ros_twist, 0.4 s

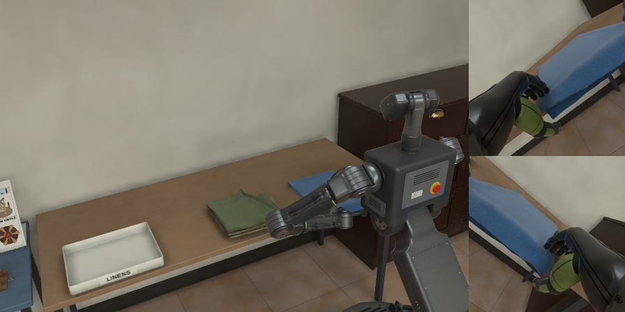R 326 -121 0, 49 8 -87, 86 14 50, 60, tips 15 10 124, 21 84 125, 4 84 125, -13 85 122, -28 87 109. L 328 121 0, 49 -9 -87, -85 15 -50, 60, tips 15 -9 125, 21 -84 125, 4 -84 125, -12 -84 121, -28 -87 109. Base. Camera -1015 1116 1166, 82 -35 -45, -42 -91 -6

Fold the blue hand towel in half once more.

right_twist: {linear: {x: 0.001, y: 0.000, z: -0.002}, angular: {x: 0.03, y: -0.11, z: 0.00}}
right_gripper: {position: 0.059}
right_thumb: {thumb_x: 0.000, thumb_y: 0.000, thumb_z: 0.000}
right_index: {index_x: 0.000, index_y: 0.000, index_z: 0.000}
right_middle: {middle_x: 0.000, middle_y: 0.000, middle_z: 0.000}
right_ring: {ring_x: 0.000, ring_y: 0.000, ring_z: 0.000}
right_little: {little_x: 0.000, little_y: 0.000, little_z: 0.000}
left_twist: {linear: {x: 0.002, y: -0.001, z: -0.003}, angular: {x: -0.02, y: -0.12, z: 0.00}}
left_gripper: {position: 0.059}
left_thumb: {thumb_x: 0.000, thumb_y: 0.000, thumb_z: 0.000}
left_index: {index_x: 0.000, index_y: 0.000, index_z: 0.000}
left_middle: {middle_x: 0.000, middle_y: 0.000, middle_z: 0.000}
left_ring: {ring_x: 0.000, ring_y: 0.000, ring_z: 0.000}
left_little: {little_x: 0.000, little_y: 0.000, little_z: 0.000}
cmd_vel: {linear: {x: 0.000, y: 0.000}, angular: {z: 0.000}}
